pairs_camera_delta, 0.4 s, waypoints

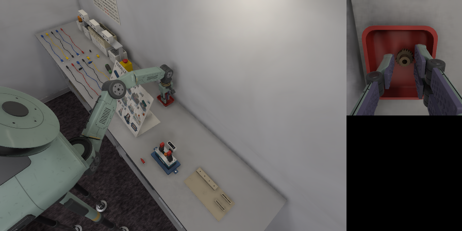R -53 -120 1403, -3 60 80, -76 51 -41, 26. Base. Camera 1094, 3 -59 -81

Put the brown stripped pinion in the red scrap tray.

position x=+3 y=-35 z=-57 rotation rx=+0.1 ry=+0.0 rz=+0.0 grip=+9 | base forward=+0 left=+0 turn_left=+0.0
